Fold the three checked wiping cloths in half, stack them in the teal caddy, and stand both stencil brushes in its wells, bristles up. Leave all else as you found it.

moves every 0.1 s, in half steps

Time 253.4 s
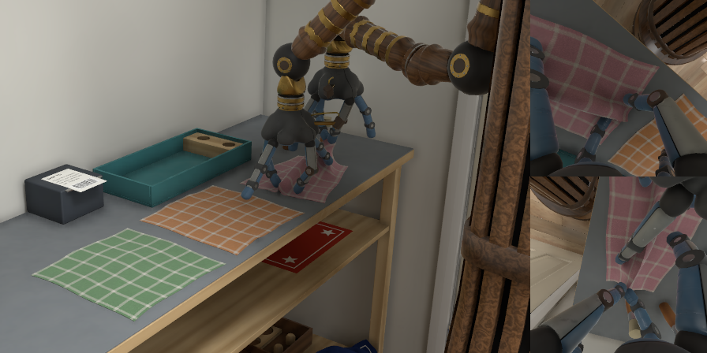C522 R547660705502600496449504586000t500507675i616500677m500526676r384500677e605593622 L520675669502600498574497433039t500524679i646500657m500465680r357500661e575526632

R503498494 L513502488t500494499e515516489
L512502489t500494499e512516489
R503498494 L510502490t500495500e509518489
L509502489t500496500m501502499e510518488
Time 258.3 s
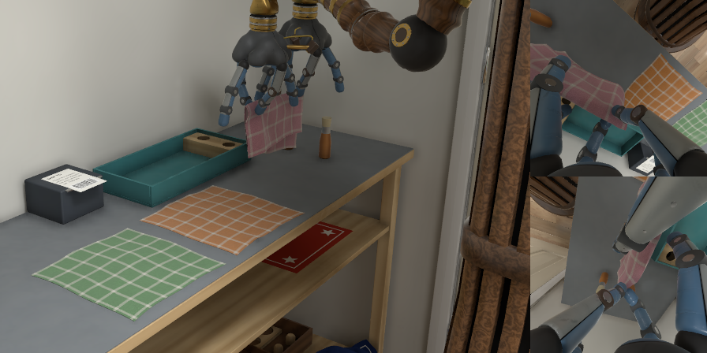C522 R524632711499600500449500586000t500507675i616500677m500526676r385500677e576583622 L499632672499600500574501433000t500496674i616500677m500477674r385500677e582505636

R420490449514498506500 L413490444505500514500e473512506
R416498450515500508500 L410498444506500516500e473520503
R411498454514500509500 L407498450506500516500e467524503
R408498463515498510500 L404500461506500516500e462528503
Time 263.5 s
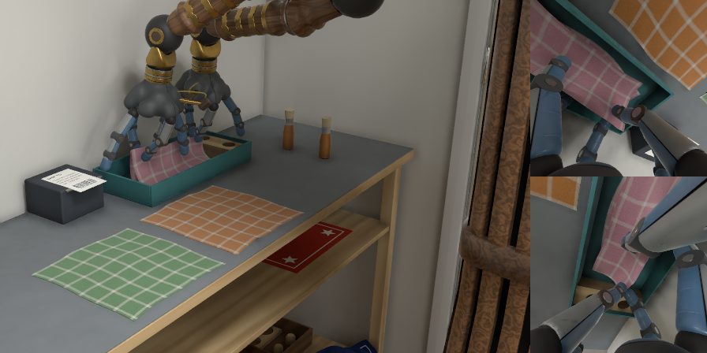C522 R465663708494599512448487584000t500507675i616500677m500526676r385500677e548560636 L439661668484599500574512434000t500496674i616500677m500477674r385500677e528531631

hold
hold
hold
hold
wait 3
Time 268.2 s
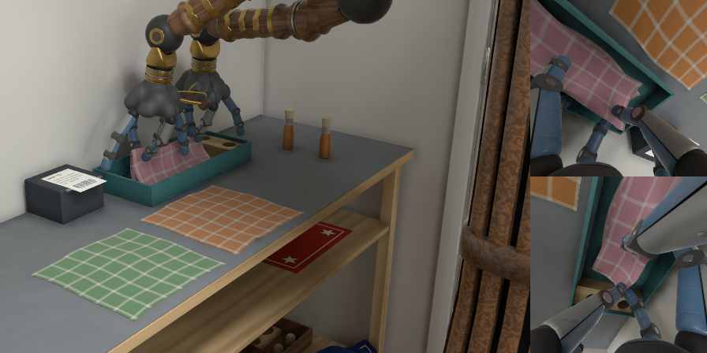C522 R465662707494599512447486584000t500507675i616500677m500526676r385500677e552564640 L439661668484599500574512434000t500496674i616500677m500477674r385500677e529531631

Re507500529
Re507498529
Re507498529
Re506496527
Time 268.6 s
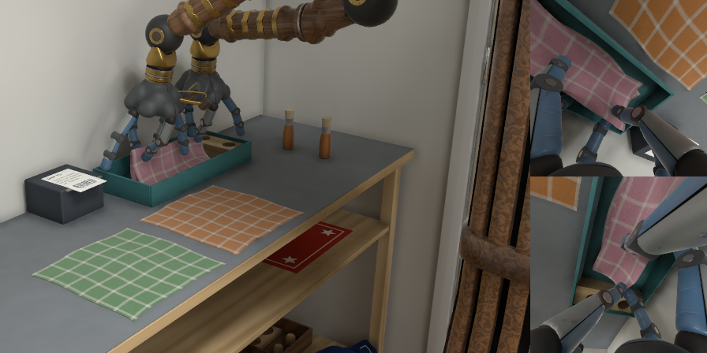C522 R465662707494599512448486584000t500507675i616500677m500526676r385500677e556566644 L439661668484599500574512434000t500496674i616500677m500477674r385500677e529531631

Re506496527
Re505494528
hold
hold
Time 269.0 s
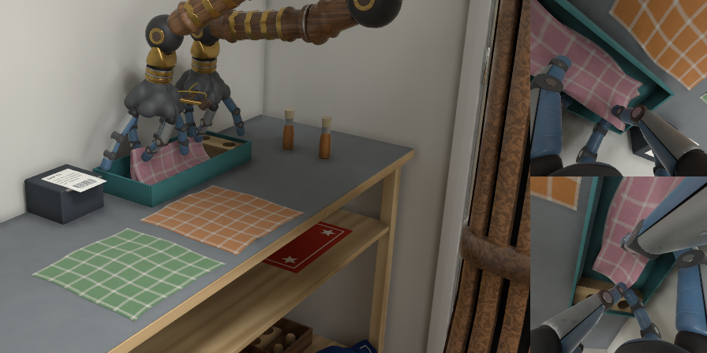C522 R465662708494599512448486584000t500507675i616500677m500526676r385500677e558567648 L439661668484599500574512434000t500496674i616500677m500477674r385500677e529531631

hold
hold
hold
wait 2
Le499526487
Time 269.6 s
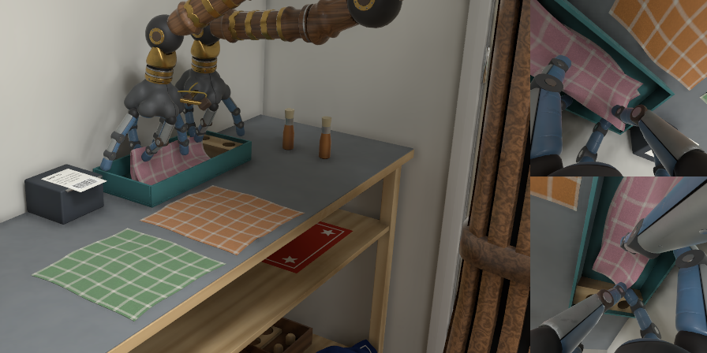C522 R465662708494599512448487584000t500507675i616500677m500526676r385500677e558567648 L439660668484599500574512434000t500496674i616500677m500477674r385500677e529531631

Le508544479
Le508548476
Le504544475
Le500544473
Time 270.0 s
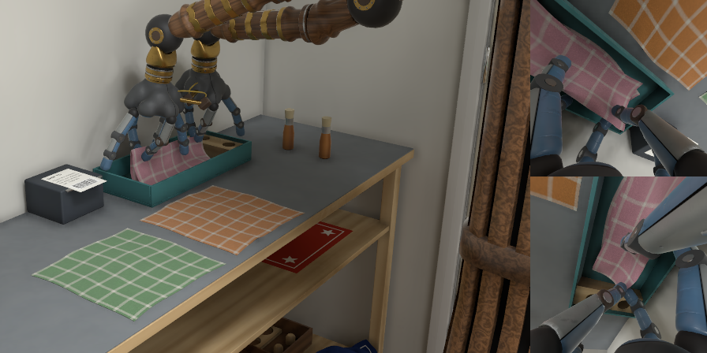C522 R465662707494599512447487584000t500507675i616500677m500526676r385500677e558567648 L439660668484599500574512434000t500496674i616500677m500477674r385500677e533540627

Le498542472
L500500497e495542472
Le493540471
Le493538471
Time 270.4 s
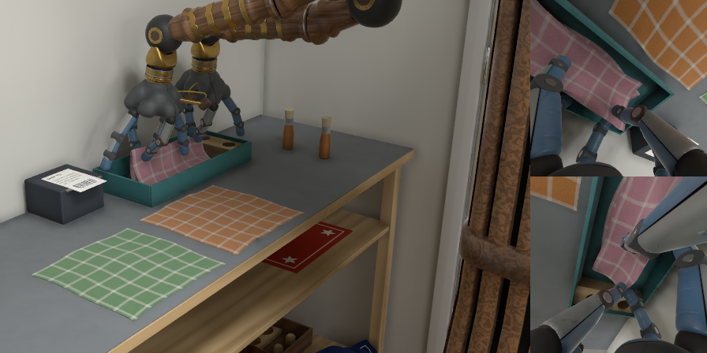C522 R465662708494599512448487584000t500507675i616500677m500526676r385500677e558566648 L439661668484599500574512434000t500496674i616500677m500477674r385500677e534549621

Le490536471
Le487534468
Le484532468
Le481530468
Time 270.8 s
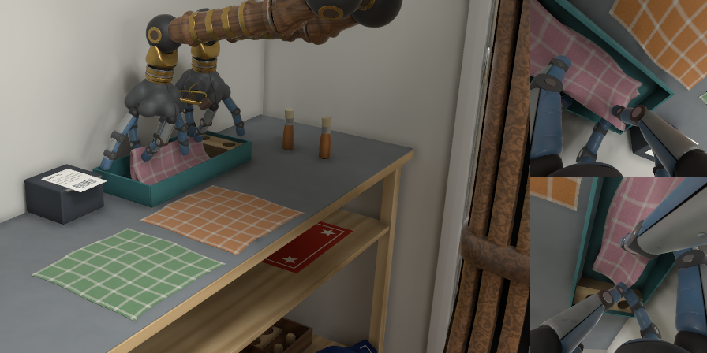C522 R465662708494599512448487584000t500507675i616500677m500526676r385500677e558566648 L439661668484599500574512434000t500496674i616500677m500477674r385500677e534557615

Le480528470
Le478526471
Le478524471
Le476522471
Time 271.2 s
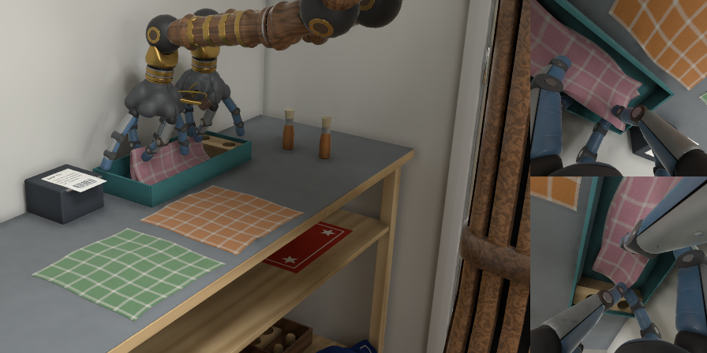C522 R465662708493599512448487584000t500507675i616500677m500526676r385500677e558567648 L439661668484599500574512434000t500496674i616500677m500477674r385500677e532564608

Le474518472
Le473516474
Le473514474
Le473512476
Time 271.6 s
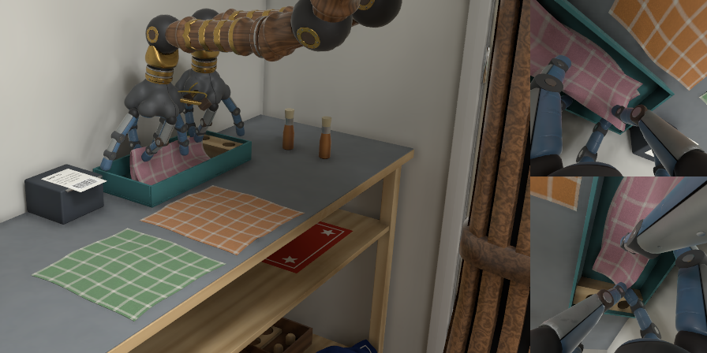C522 R465662707494599512448487584000t500507675i616500677m500526676r385500677e558566648 L439661668484599500574512434000t500496674i616500677m500477674r385500677e528569601

Le473510476
Le471510478
Le471508481
Le471506481
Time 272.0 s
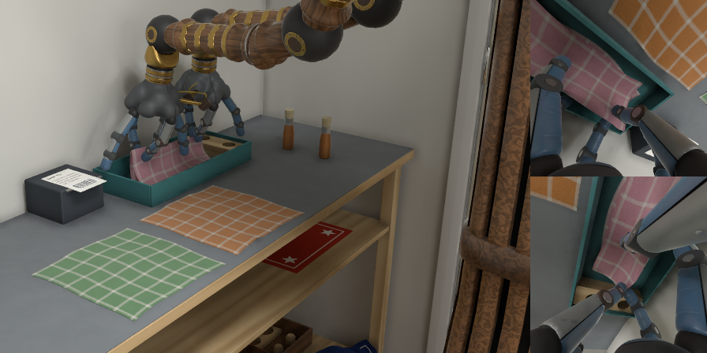C522 R465662708494599512448487584000t500507675i616500677m500526676r385500677e558567648 L439661668484599500574512434000t500496674i616500677m500477674r385500677e524573595

Le471504481
Le471502483
hold
hold
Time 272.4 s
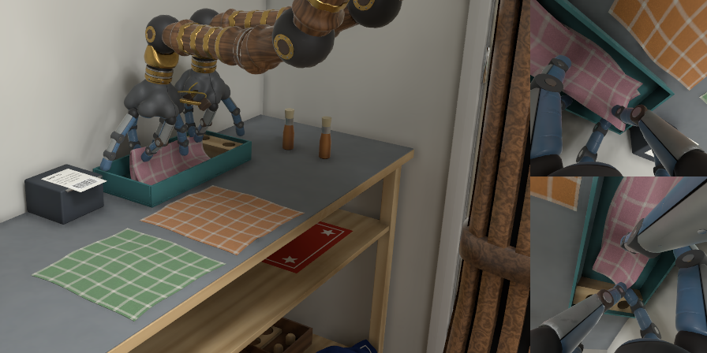C522 R465662707494599512448487584000t500507675i616500677m500526676r385500677e558567648 L438661668484599500574512434000t500496674i616500677m500477674r385500677e520574591

hold
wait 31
R501498499t500519486i502500499m500466478r497500499 L501498499t500483486i503500498m500529481r497500499
R500498500t500497498i513500493m500482490r487500494 L500498500t500505498i515500492m500514493r485500492
R497496503t500471504i521500488m500503500r478500487 L497496503t500532506i522500487m500494502r479500488
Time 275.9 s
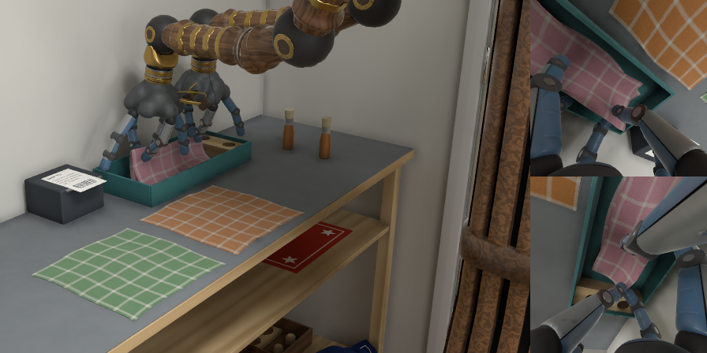C522 R465662708494599512448487584000t500506676i619500675m500525676r381500675e558566648 L438661668484599500574512434000t500497674i619500675m500478674r380500675e520574591

R497494503t500460504i523500486m500511502r478500486 L494494503t500537505i522500486m500485505r480500487
R497488503t500462503i519500487m500517505r484500489 L494488503t500529503i517500487m500480507r484500489
R499480501i511500491m500511503r489500492 L497480503t500516500i511500491m500488504r488500491
R504462496r494500495 L506468497
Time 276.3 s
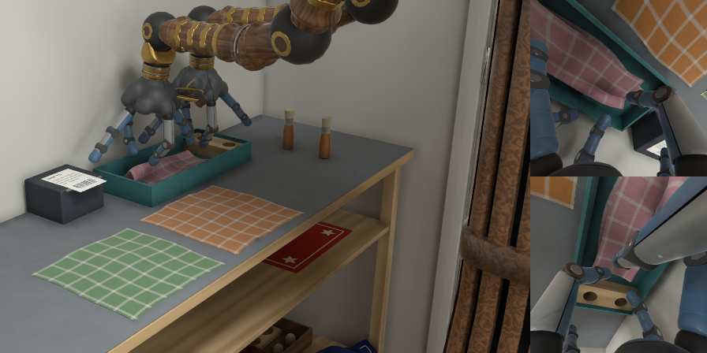C522 R464660709493599512448486584052t500465679i644500660m500536678r357500660e557565649 L437659669484599500574512434050t500533678i643500660m500464679r357500660e519573592

R515448489t500498500 L515460489
R525444477 L521456475
R531452463499498499500t500501500r497500497 L526456460499502499500r498500498
R536472442496494496500 L531472439499504493500
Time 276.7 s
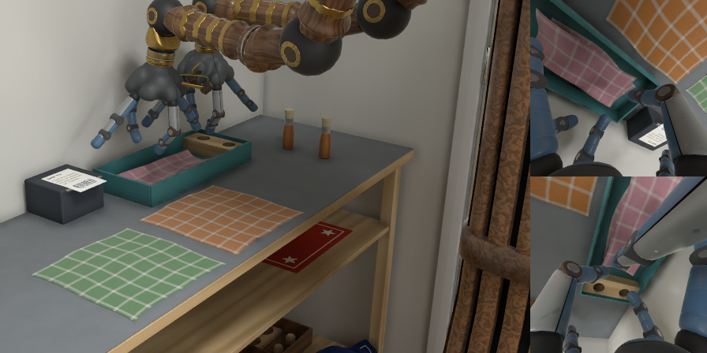C522 R468649704493599512447487584054t500463679i646500657m500537678r357500660e563572642 L441649664484599501573512433054t500537678i646500657m500463679r356500659e524578587

R542490425493490495500 L534490419497504491500
R547500413492490494500 L537502408496504490500
R551502411493490493500 L542504407498506489500
R553502413493490493500 L545504407498506489500
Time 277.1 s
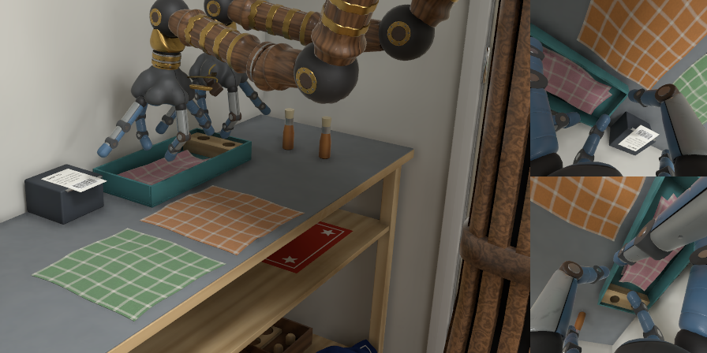C522 R478648686496600507440492580053t500464679i646500657m500537678r357500660e574581634 L449648646491600500571507430054t500537678i646500657m500463679r356500659e530587572

R554504414492490494500 L547504410496504490500
R555504416492490494500 L549502411496504490500
R557504417490490493500 L551504411496506490500
R554504420492492494500 L550504416498506489500
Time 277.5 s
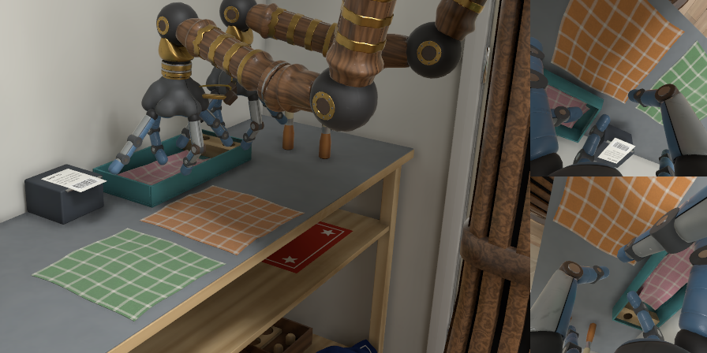C522 R489649667499600502434498575053t500464679i646500657m500537678r357500660e587588628 L459649626497600499569501427054t500537678i646500657m500463679r356500660e536593555

R549504427492492494500 L545504422497504491500
R539502445495494494500 L536502439499502493500
R527502461496496496500 L527502459497502494500
R515502481 L514502479
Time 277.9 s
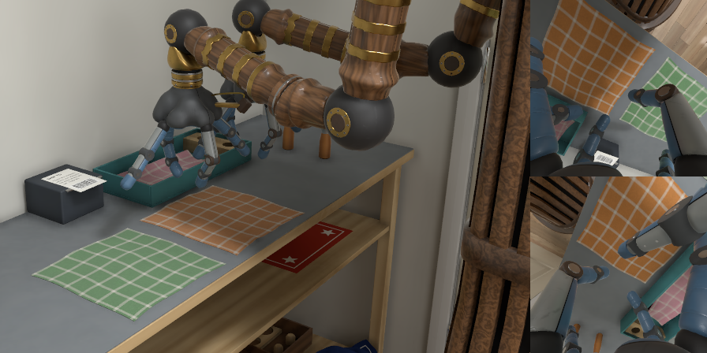C522 R497649655502600499431502572053t500464679i646500657m500537678r357500660e595591625 L467649613502600498567498426054t500537678i646500657m500463679r356500660e540595542

hold
L503498500
R503498500
hold
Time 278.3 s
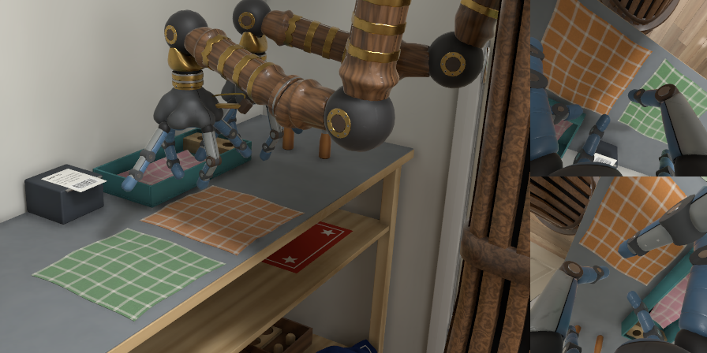C522 R498649654503600498431503572053t500464679i646500657m500537678r357500660e595591625 L468649612502600497567496426054t500537678i646500657m500463679r356500660e540595541

hold
R504498499
L504500502
hold
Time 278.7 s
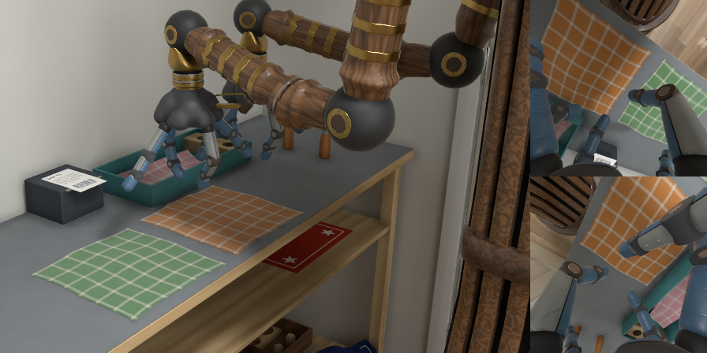C522 R498649654503600498431503572053t500464679i646500657m500537678r357500660e596591625 L468649612502600497567496426054t500537678i646500657m500463679r356500660e540595541

hold
R503498500
hold
R506512497 L507510496
R507534493500498500500 L514530492500498500500
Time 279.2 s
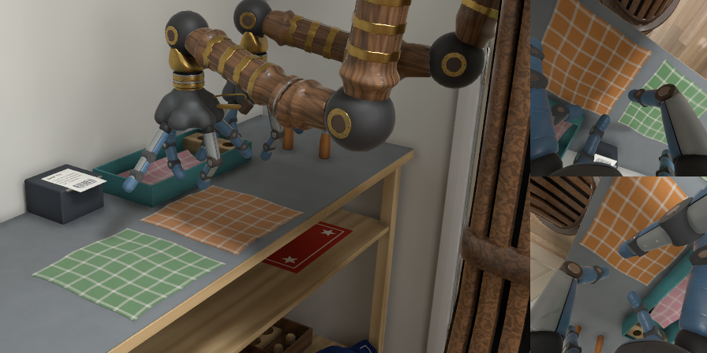C522 R499650654503600498431504572053t500464679i646500657m500537678r357500660e596591625 L468650612502600497567496426054t500537678i646500657m500463679r356500660e540595541

R507552490500496500500 L516552494
R503564494 L509564497
R501568499 L503568497
R501566501 L501564499
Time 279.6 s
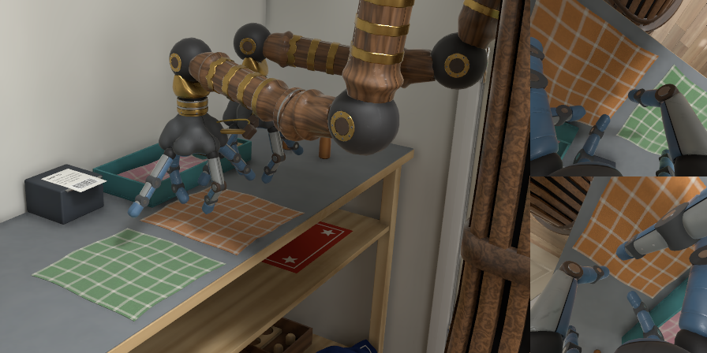C522 R499664653503600498430504571053t500464679i646500657m500537678r357500660e597591625 L470664611503600497567496426054t500537678i646500657m500463679r356500660e541595538

R503552500 L503552500
R503536500 L503536500
R503524500 L503524500
R503520500 L501520499
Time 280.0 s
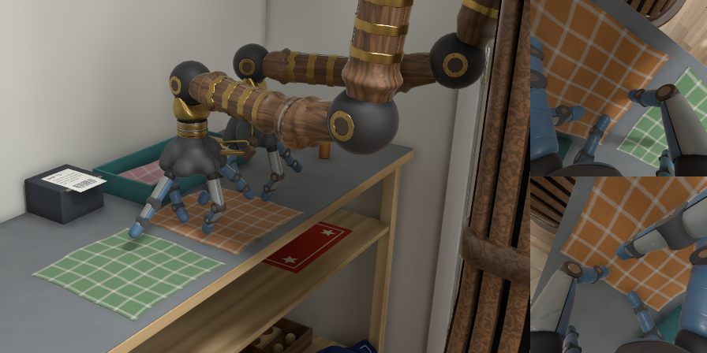C522 R499673653503600498430504571053t500464679i646500657m500537678r357500660e597591625 L470673611503600497567496426054t500537678i646500657m500463679r356500660e541595538

R503514500 L501514499
hold
R503500500m500500501
hold
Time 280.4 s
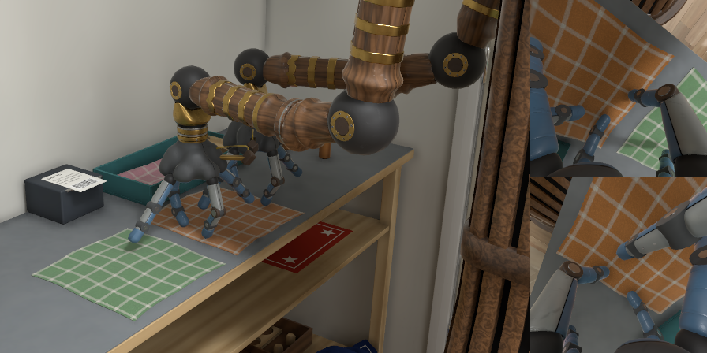C522 R499675653503600498430504571053t500464679i646500657m500536678r357500660e597591625 L470675611502600497567496426054t500537678i646500657m500463679r356500660e541595538

Lm499500500
Rm499501501 L503500500
R501502499
hold
R503502500m500502501 Lm500500501
hold
Rm500503501
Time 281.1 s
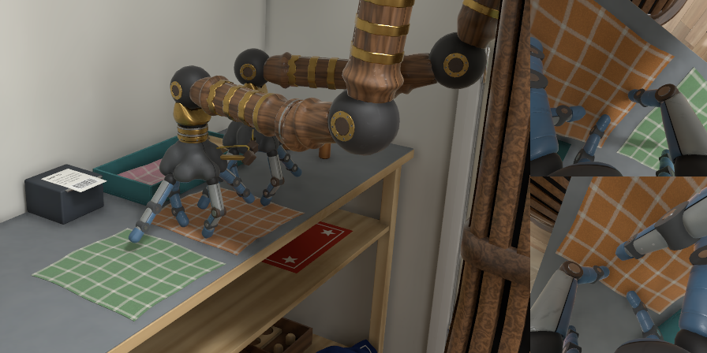C522 R499675653502600498430503571052t500464679i646500657m500535679r357500660e597591625 L470675611502600498567497426054t500537678i646500657m500464679r356500660e541595538

hold
R506502497t500505500m500496500r497500497 L506500497t500496500m500505500r498500498
R513502493 L512500492
R517500489t500505500 L516500488m500506500
R519502488t500505500m500500499r497500497 L516502488t500496500m500502499
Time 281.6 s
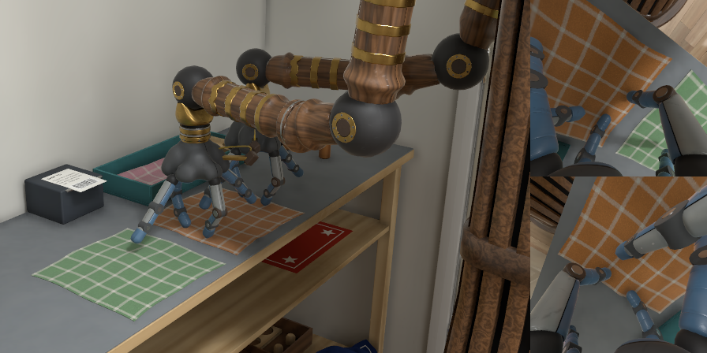C522 R500675652502600498430503571046t500468679i646500657m500534679r357500660e599592625 L471675610502600498567497426049t500533678i646500657m500465680r357500660e542595536

R517502489t500505500m500501500 L516502491
R514502492t500505500 L514502492t500496500
R513502493t500505500 L512500492t500496501
R513502493t500505500m499499500 L512500492t500496501m501501500
